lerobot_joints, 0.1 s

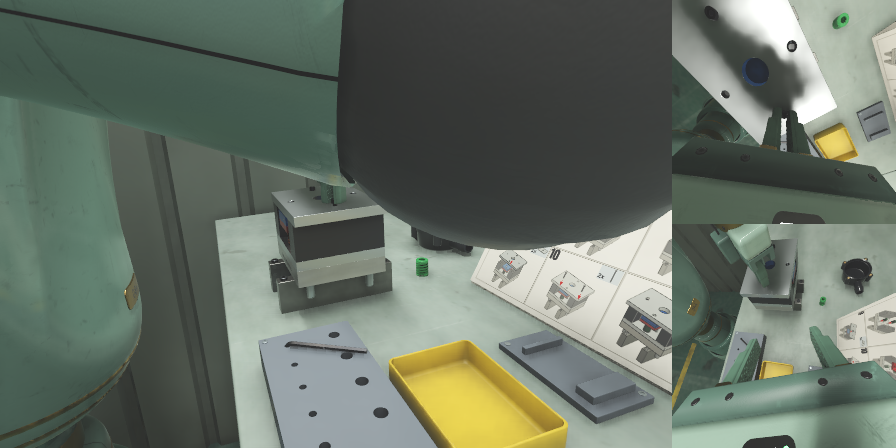R joints 76 36 -53 84 -106 112 82, 511 -116 248, -23 67 -70, 95 32 0, 70. L joints 127 15 -123 110 130 -70 145, 417 53 173, 0 0 -100, 70 -71 0, 9. Torso joints 306. Base. Camera 265 -479 287, 26 92 -27, 95 -29 -7
{"right_j1.pos": 76.5, "right_j2.pos": 35.7, "right_j3.pos": -52.6, "right_j4.pos": 84.0, "right_j5.pos": -106.0, "right_j6.pos": 111.6, "right_j7.pos": 82.1, "right_grip.pos": 63, "left_j1.pos": 127.0, "left_j2.pos": 14.8, "left_j3.pos": -123.0, "left_j4.pos": 109.8, "left_j5.pos": 130.4, "left_j6.pos": -70.0, "left_j7.pos": 145.0, "left_grip.pos": 8, "t1.pos": 306.5, "forward.pos": 0.0, "left.pos": 0.0, "turn_left.pos": 0.0}

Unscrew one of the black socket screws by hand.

{"right_j1.pos": 76.5, "right_j2.pos": 35.7, "right_j3.pos": -52.6, "right_j4.pos": 84.0, "right_j5.pos": -106.0, "right_j6.pos": 111.6, "right_j7.pos": 82.0, "right_grip.pos": 63, "left_j1.pos": 127.0, "left_j2.pos": 14.8, "left_j3.pos": -122.9, "left_j4.pos": 109.7, "left_j5.pos": 130.6, "left_j6.pos": -70.1, "left_j7.pos": 144.9, "left_grip.pos": 22, "t1.pos": 306.5, "forward.pos": 0.1, "left.pos": 0.2, "turn_left.pos": 0.0}
